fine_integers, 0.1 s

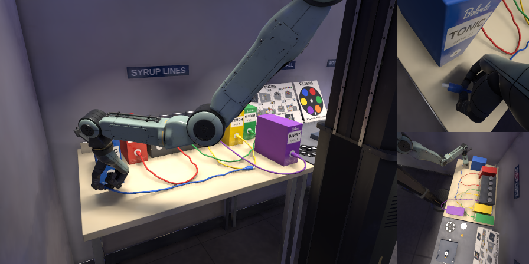R 626 -272 889, 39 18 -90, -71 -56 -42, 0, tips 21 43 128, 26 65 130, 8 53 76, -14 51 67. Base. Camera 454 520 1364, -19 -92 -33, -98 21 -1
62605,-27187,88910,-24709,12398,-3873,0,2062,4302,12760,2573,6451,12964,843,5323,7640,-1358,5124,6716,0,0,0

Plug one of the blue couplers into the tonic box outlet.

61917,-27596,89411,-22679,14948,-4609,0,2483,6174,11786,2848,4715,11874,844,5374,7585,-1354,5103,6765,4,1,2
